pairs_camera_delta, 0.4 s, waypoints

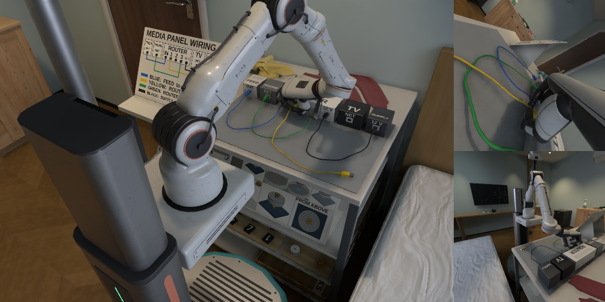R 255 -164 1355, 8 38 92, -81 -51 28, 0, tips 27 57 151, 26 77 156, 9 64 89, -14 61 80, -31 59 73. Base. Camera 797, -8 -76 -65

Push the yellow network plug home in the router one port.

position x=+5 y=-5 z=+2 rotation rx=-0.1 ry=+0.4 rz=+0.2 thumb thumb_x=+0 thumb_y=+16 thumb_z=-7 index index_x=+4 index_y=-17 index_z=-10 middle middle_x=+0 middle_y=+0 middle_z=+0 ring ring_x=+0 ring_y=+1 ring_z=-1 little little_x=+1 little_y=+0 little_z=+1 | base forward=+0 left=+0 turn_left=+0.0
